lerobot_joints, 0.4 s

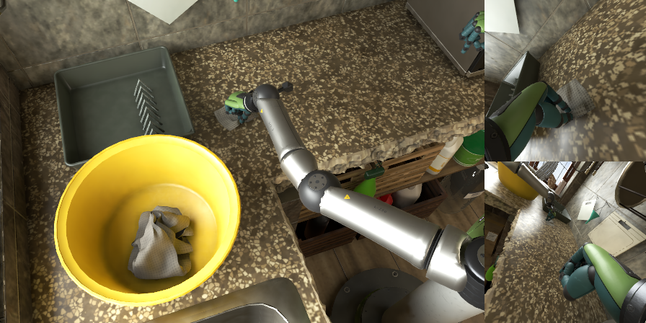R joints 74 92 -65 116 115 -49 -27, 460 -340 232, 19 18 -97, 68 68 26, 0, tips 25 47 83, 17 51 126, 6 43 79, -10 41 68, -23 38 63. L joints 74 17 -78 39 51 -51 27, 797 217 16, 2 14 -99, -100 3 -2, 0, tips 15 -37 126, 17 -51 126, 6 -45 63, -10 -43 56, -22 -42 51. Camera 148 696 1073, 42 -31 -86, -61 -79 -1
{"right_j1.pos": 74.4, "right_j2.pos": 92.1, "right_j3.pos": -65.4, "right_j4.pos": 116.5, "right_j5.pos": 114.9, "right_j6.pos": -49.2, "right_j7.pos": -26.9, "right_grip.pos": 0, "right_thumb_x.pos": 25.2, "right_thumb_y.pos": 47.5, "right_thumb_z.pos": 83.1, "right_index_x.pos": 17.1, "right_index_y.pos": 51.3, "right_index_z.pos": 125.6, "right_middle_x.pos": 5.8, "right_middle_y.pos": 43.4, "right_middle_z.pos": 79.4, "right_ring_x.pos": -10.2, "right_ring_y.pos": 40.6, "right_ring_z.pos": 68.1, "right_little_x.pos": -22.6, "right_little_y.pos": 38.4, "right_little_z.pos": 63.0, "left_j1.pos": 74.5, "left_j2.pos": 17.2, "left_j3.pos": -77.8, "left_j4.pos": 39.3, "left_j5.pos": 51.3, "left_j6.pos": -51.0, "left_j7.pos": 26.6, "left_grip.pos": 0, "left_thumb_x.pos": 14.7, "left_thumb_y.pos": -37.3, "left_thumb_z.pos": 125.9, "left_index_x.pos": 17.0, "left_index_y.pos": -51.2, "left_index_z.pos": 125.6, "left_middle_x.pos": 6.3, "left_middle_y.pos": -44.8, "left_middle_z.pos": 62.7, "left_ring_x.pos": -10.1, "left_ring_y.pos": -43.3, "left_ring_z.pos": 55.8, "left_little_x.pos": -21.9, "left_little_y.pos": -41.8, "left_little_z.pos": 51.0}

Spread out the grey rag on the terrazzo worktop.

{"right_j1.pos": 72.5, "right_j2.pos": 90.5, "right_j3.pos": -66.7, "right_j4.pos": 117.2, "right_j5.pos": 113.3, "right_j6.pos": -45.5, "right_j7.pos": -26.9, "right_grip.pos": 0, "right_thumb_x.pos": 21.7, "right_thumb_y.pos": 44.4, "right_thumb_z.pos": 81.1, "right_index_x.pos": 17.2, "right_index_y.pos": 48.7, "right_index_z.pos": 125.4, "right_middle_x.pos": 6.1, "right_middle_y.pos": 43.0, "right_middle_z.pos": 75.2, "right_ring_x.pos": -10.1, "right_ring_y.pos": 40.5, "right_ring_z.pos": 66.8, "right_little_x.pos": -22.4, "right_little_y.pos": 38.9, "right_little_z.pos": 60.6, "left_j1.pos": 74.6, "left_j2.pos": 18.1, "left_j3.pos": -78.1, "left_j4.pos": 42.9, "left_j5.pos": 49.9, "left_j6.pos": -52.8, "left_j7.pos": 29.3, "left_grip.pos": 0, "left_thumb_x.pos": 16.4, "left_thumb_y.pos": -52.2, "left_thumb_z.pos": 121.4, "left_index_x.pos": 18.6, "left_index_y.pos": -40.8, "left_index_z.pos": 121.7, "left_middle_x.pos": 6.3, "left_middle_y.pos": -44.6, "left_middle_z.pos": 63.3, "left_ring_x.pos": -10.2, "left_ring_y.pos": -43.0, "left_ring_z.pos": 55.6, "left_little_x.pos": -21.5, "left_little_y.pos": -41.8, "left_little_z.pos": 51.0}
